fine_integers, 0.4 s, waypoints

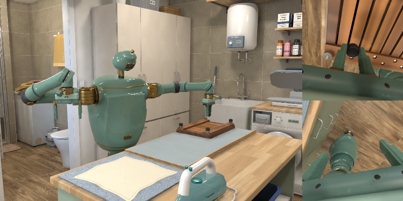R 267 -420 212, 0 0 -100, -50 -87 0, 110. L 274 626 103, 1 -1 -100, 24 -97 1, 25. Base. Camera 1649 -880 497, -81 58 -14, 58 81 0
26703,-42021,21230,30330,-8154,-4,11000,27388,62561,10270,31104,3828,81,2471,0,0,0

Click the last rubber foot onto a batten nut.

26735,-42008,21214,30334,-8139,-5,11000,21022,66615,9206,31190,3827,16,0,-7,12,0
